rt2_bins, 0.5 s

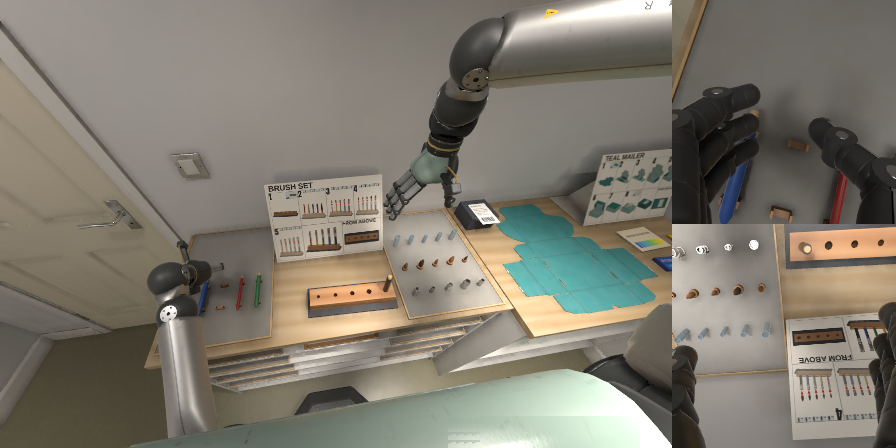R 493 -267 377, 0 0 -100, 0 100 0, 126, tips 0 -75 145, 23 74 147, 0 74 147, -23 74 147. L 557 351 108, 58 13 -80, 20 -98 -1, 36, tips 0 27 145, 23 -26 147, 0 -26 146, -23 -26 147. Base. Head -8 48. Camera 132 -11 749, 66 -9 -75, -14 -99 0

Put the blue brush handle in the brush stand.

0 128 128 128 128 128 128 0 128 128 128 128 128 128 128 128 128 128 128 128 120 153 104 115 188 104 183 128 128 128 128 128 128 128 128 128 128 128 128 128 128 128 128 128
